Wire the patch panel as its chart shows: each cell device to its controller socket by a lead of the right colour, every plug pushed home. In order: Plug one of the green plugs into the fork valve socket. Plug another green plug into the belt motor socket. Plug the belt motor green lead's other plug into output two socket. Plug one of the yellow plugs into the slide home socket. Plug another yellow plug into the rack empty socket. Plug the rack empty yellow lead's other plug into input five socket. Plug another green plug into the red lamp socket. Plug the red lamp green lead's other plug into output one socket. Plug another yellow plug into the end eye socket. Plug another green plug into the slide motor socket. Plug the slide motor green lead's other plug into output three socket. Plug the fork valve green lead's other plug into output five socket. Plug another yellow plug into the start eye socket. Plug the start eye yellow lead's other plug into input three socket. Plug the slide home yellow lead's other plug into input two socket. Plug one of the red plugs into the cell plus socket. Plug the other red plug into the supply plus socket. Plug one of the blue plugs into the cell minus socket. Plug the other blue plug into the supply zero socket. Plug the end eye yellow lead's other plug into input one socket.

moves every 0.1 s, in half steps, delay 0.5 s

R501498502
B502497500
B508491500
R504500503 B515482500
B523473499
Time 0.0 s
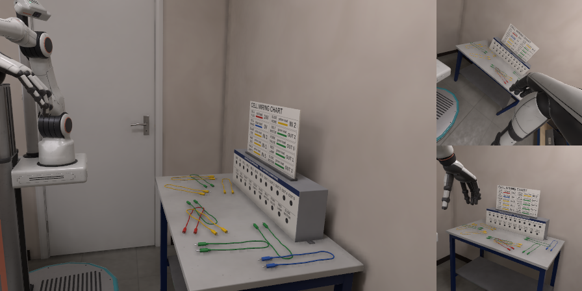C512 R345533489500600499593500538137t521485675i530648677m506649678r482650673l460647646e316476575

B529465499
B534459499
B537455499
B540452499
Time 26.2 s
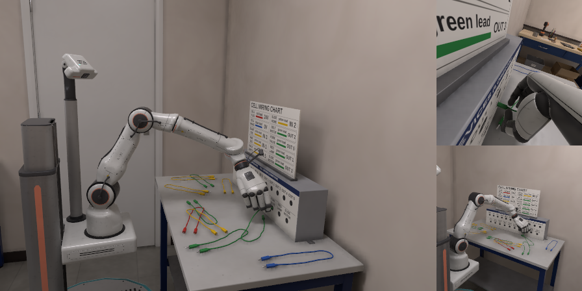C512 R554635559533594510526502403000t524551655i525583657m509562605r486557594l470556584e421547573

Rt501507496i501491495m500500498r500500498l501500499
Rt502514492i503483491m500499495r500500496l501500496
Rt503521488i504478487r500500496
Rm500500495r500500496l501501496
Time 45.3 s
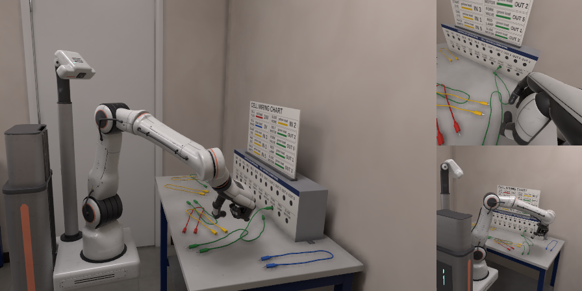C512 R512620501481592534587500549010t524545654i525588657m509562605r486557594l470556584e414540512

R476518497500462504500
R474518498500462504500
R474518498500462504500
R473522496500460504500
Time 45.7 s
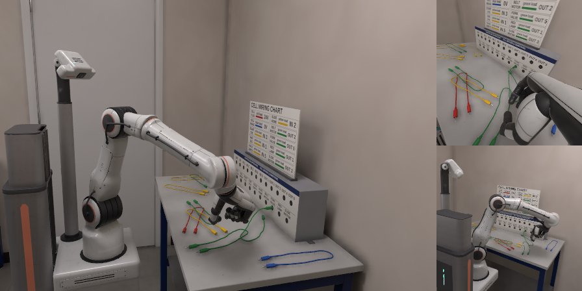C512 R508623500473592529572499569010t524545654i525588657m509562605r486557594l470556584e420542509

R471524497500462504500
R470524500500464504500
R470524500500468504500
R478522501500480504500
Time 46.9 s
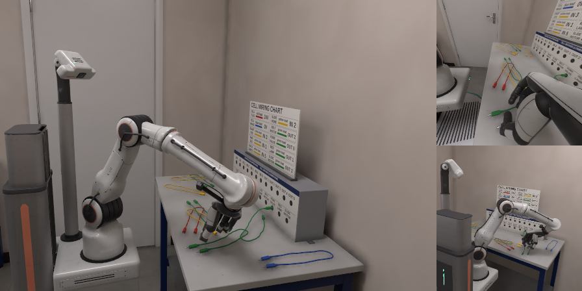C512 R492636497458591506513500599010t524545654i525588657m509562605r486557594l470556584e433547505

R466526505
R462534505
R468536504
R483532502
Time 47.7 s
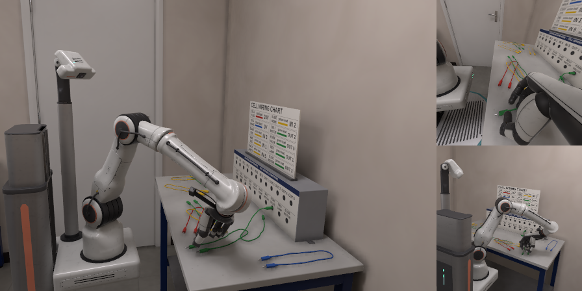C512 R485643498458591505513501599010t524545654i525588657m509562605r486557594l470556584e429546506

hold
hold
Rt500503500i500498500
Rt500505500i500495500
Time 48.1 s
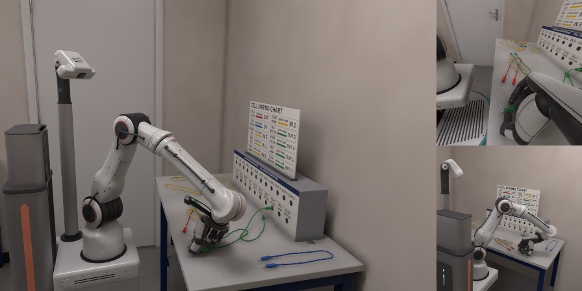C512 R483648498458591505513500599009t524545654i525588656m509562605r486557594l470556584e430546506

hold
Rt500503500i500495500
Rt500502500i501495500
R500500500t500502500i501495500
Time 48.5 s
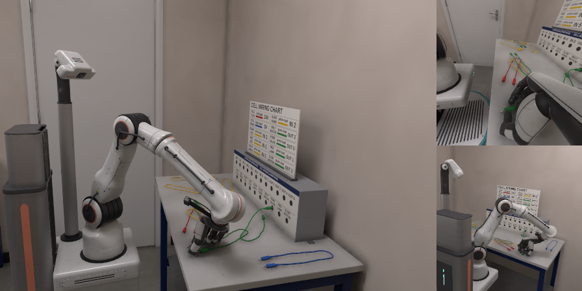C512 R483648498458591506513500599009t524545654i525588656m509562605r486557594l470556584e430546505

Rt500503498i501496497m500500498r500500498l500500499
Rt501509495i502492494m500499495r500500496l500500496
R498500501t501514493i502488492r500500496l501500496
Ri502490495m500500495r500500496l501501496
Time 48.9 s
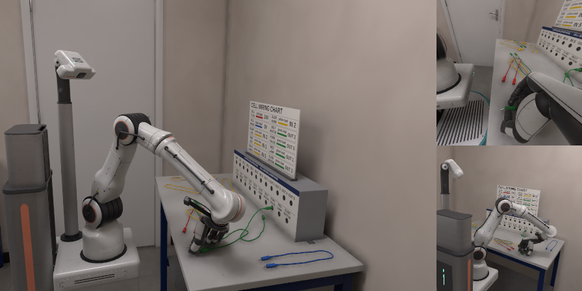C512 R483648498458591506513500599002t525549654i525583657m509562605r486557594l470556584e430546505

Rt500509496i501491497m500500495r500500496l501501497
Rt500506498i501493498r500501496l501501497
Rm500500496r500501496l500501497
Rm500500496r500501496l500501497
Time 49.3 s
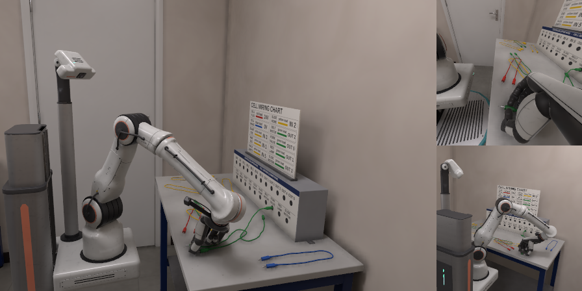C512 R483648498458591506513500599000t525552653i527579654m509561601r486557590l470556581e430546505

Rt500509496i501492497m500500496r500501496l500501497
Rm500501496r500501496l500501497
R498494501
R500486500t501511495i502490495m500502498r499502498
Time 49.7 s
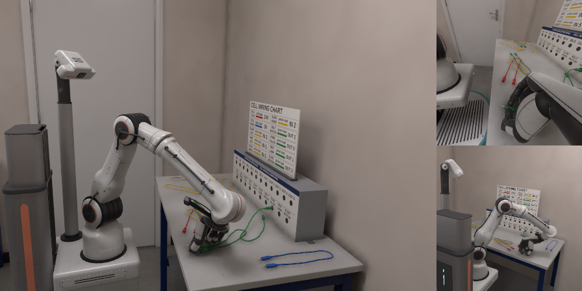C512 R483648498458591506513500599000t525553654i526579655m509561596r486558585l470558577e430546505

R501470502t501509496i502492496m500502498
R502456504500502500500r499502499
R503440505499512503500
R504430507500526504500t501511495i501490495
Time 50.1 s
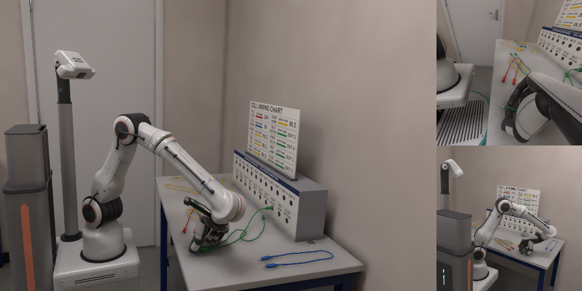C512 R483648498458591506513500599000t525553654i526579656m509562591r486559581l469559573e430546505

R506426511500534504500t501509496i501492497
R507424512501536506500t501511495i501490495
R508424516503536505500t501513494i502488494
R511422517502536504500t502515492i503486492
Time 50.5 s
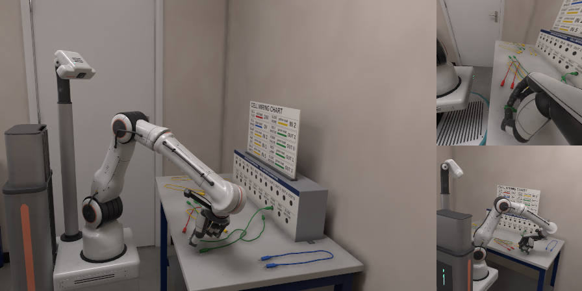C512 R484639499458591507517500599000t525553654i527579656m509564588r486560580l469559572e426544507

R511416521502536504500t502517491i503484491
R512414523505536504500t502519490i504483490
R512410523505536504500t502520489i504482489
R513406525505536504500
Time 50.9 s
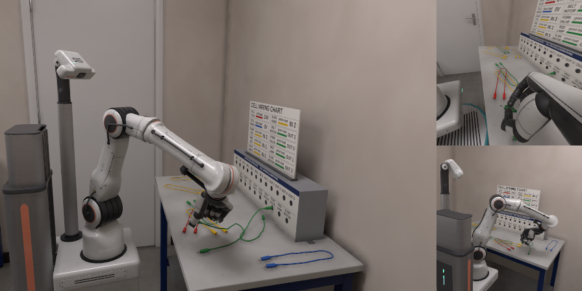C512 R486622502458589519542500591000t525553654i526578656m509564588r485561580l469559572e418541510

R512402527505536504500
R513402525504532503500
R514404526504532503500
R517408532504532503500
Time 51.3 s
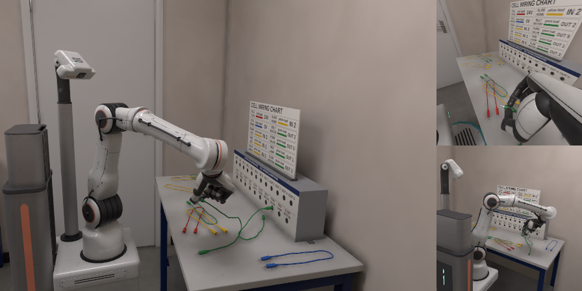C512 R489603507462587532565500576000t525553654i526578656m509564588r485561580l469559572e409538515

R522426536505528502500
R526444540505528502500
R530474543505528502500
R530500543504528500500
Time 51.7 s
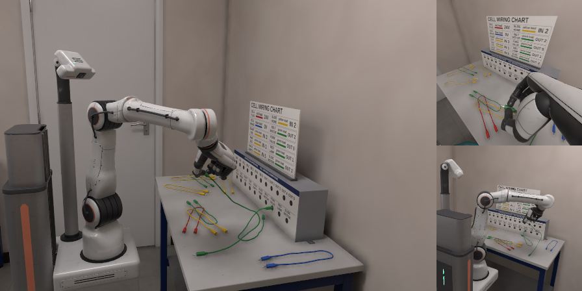C512 R493581514470585543583501556000t525553654i526578656m509564588r485561580l469559572e401537521

R529522541504532498500
R524532537502534499500
R521538532502534499500
R520540528501534497500
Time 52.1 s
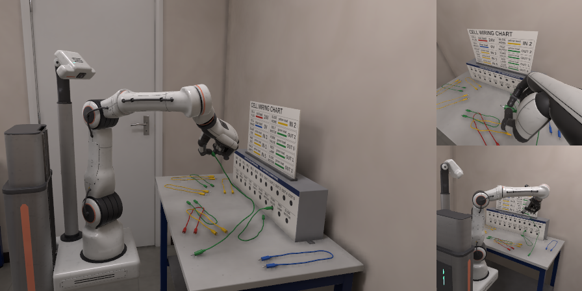C512 R499568523478583552593502537000t525553654i526578656m509564588r485561580l469559572e396537524

R520542528501534497500
R519542526501534497500
R519542526501532497500
R516540526501530497500
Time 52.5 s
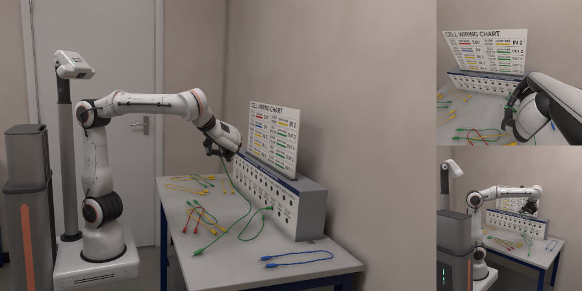C512 R505573531488581557598502517000t525553654i526578656m509564588r485561580l469559572e389537528

R515538524501530497500
R514536522501528497500
R513534520499524498500
R513532520499522498500
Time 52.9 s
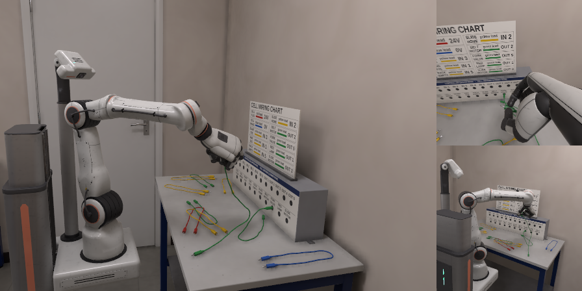C512 R511582538505580560599502490000t525553654i526578656m509564588r485561580l469559572e377539531

R512528518499520498500
R511526517500520500500
R510526515500518500500
R508522516501516497500
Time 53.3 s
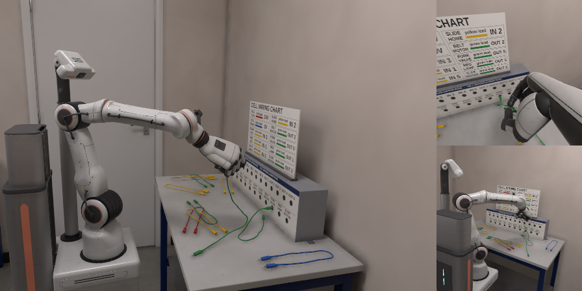C512 R515590543517578560595502470000t525553654i526578656m509564588r485561580l469559572e370541529

R508520514501514497500
R508518511500512500500
R508516511500512500500t502518490i503484491r500501499
R507516512500512500500t501514492i502487493m500501499l500501499
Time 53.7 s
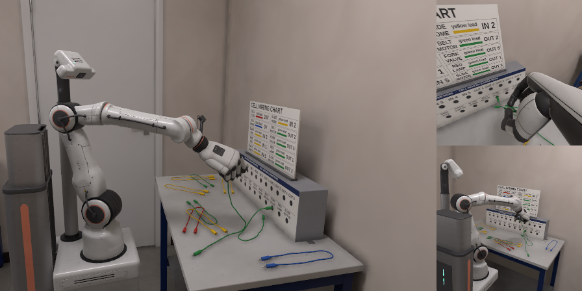C512 R518595547526578557590502456000t525553654i526578656m509564588r485561580l469559572e367541526

R506514511502512499500t501510495i502492496r500502498l500501498
R507514510501512497500t500508496i501493497r500501499l500500499
R507514510499510498500m500499501
R508514511500510500500l501500501
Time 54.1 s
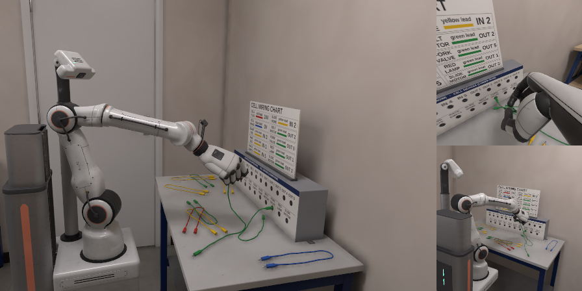C512 R520599550532577555585502447000t525553654i526578656m509564588r486561579l469559572e367541523

R507514510502510499500t501509495l501500501
R507514510502510499500t501510495i502491496r500500501
R507512510500510500500t501509495i502492496
R507512512500512500500
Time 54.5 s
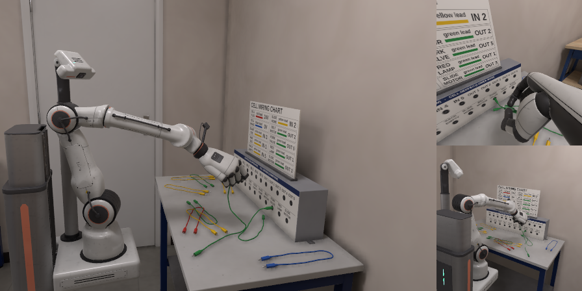C512 R522602552537577552581501441000t525553654i526578656m509565587r486562578l468560571e368541521

R507516512502512499500
R508516511502512499500
R511518512502512499500
R510518515501514497500
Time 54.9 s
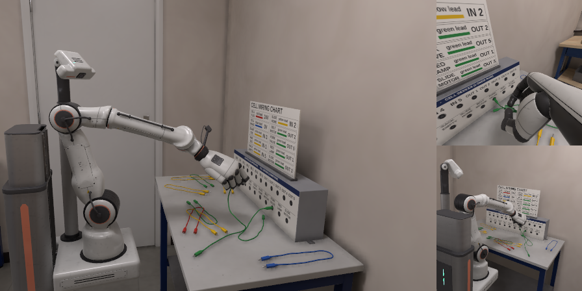C512 R524606554542576549575501434000t525553654i527578656m509564588r486562579l469560572e371540519

R511522517501516497500
R514524518502518499500
R518528520502520499500t501510495
R519532524501522497500t501512494i501490495
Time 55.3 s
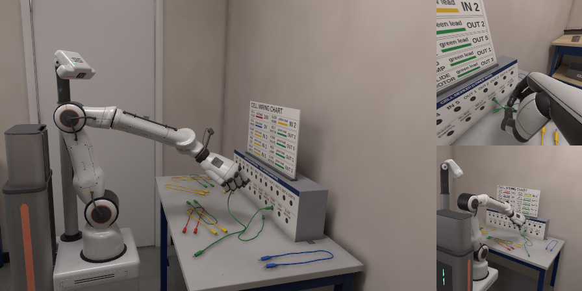C512 R526609557547575546569502428000t525553654i527578656m509564588r486562579l469560572e375539518

R525540530501526497500t501514492i501488493
R531548533503532496500t502516491i503486492
R537552535502534495500t502518490i503484491
R539554536502534495500t502520489i503482490
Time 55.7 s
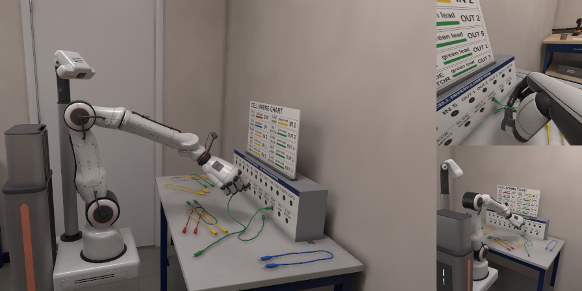C512 R530615560553575540558502419000t525553654i527578656m509564589r486562579l469560572e384538519

R538550532501524497500
R534544525502512499500
R525530514502504499500t502520488i502482489
R514516506
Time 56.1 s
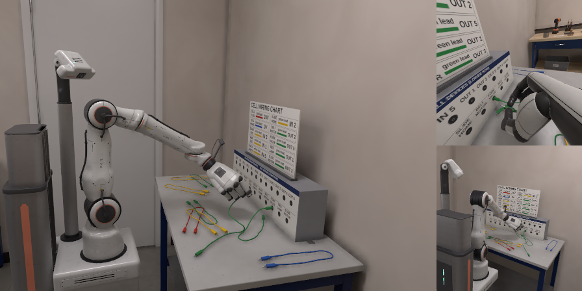C512 R536623566562573529541501409000t526553654i528578656m509564589r486562579l469560572e396537525

R505506502
R503500501t502516491i501485492r499500499
R500500500t501512493i500489494m500501498r499501498l500501499
Rt501508495i501493496m500501499l500500499
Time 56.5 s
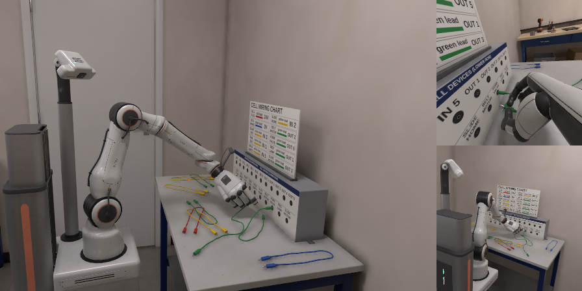C512 R544634572567572519526501403000t526554654i528578657m509564589r486562579l469560572e415540538

R499500498r500500499
Rm500500501r500499500l501499501
Ri501493497r500499501
Rt501509495m500499501
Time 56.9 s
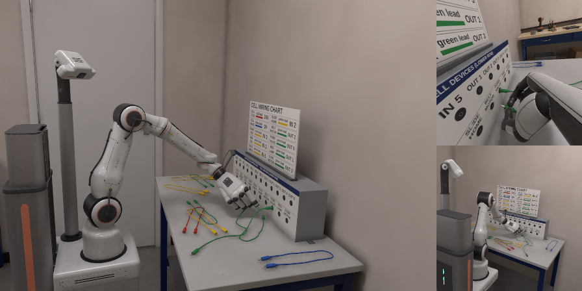C512 R546636573567572519526502404000t525553654i526578657m509564588r485562579l468560572e418541540

hold
hold
R499498498
R501498497
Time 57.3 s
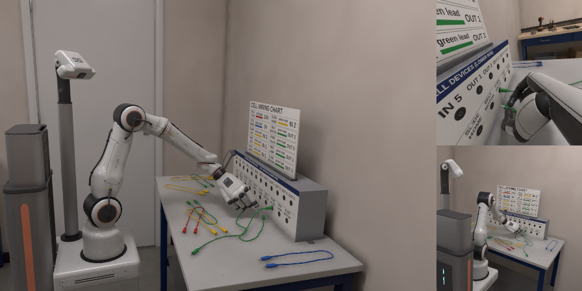C512 R546636573567572520526502404000t525553654i526578656m509565588r486561579l468559572e418541540

hold
R499498498
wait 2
R502498499497500511500
R504496500493500522500
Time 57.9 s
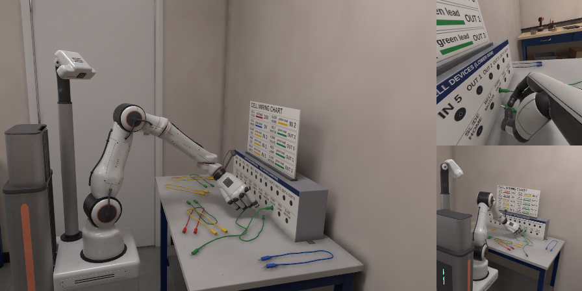C512 R546636573567572520527502404000t525553654i526578656m509564589r486561579l468559572e418541540

R504496500494502523500t502510495i502492496
R505494502494500523500
R505494502493500522500
R507496501493500522500t501512494i501490495
R505498502495500521500t501509495i501493497
R505496502495500521500t501510494i501492496
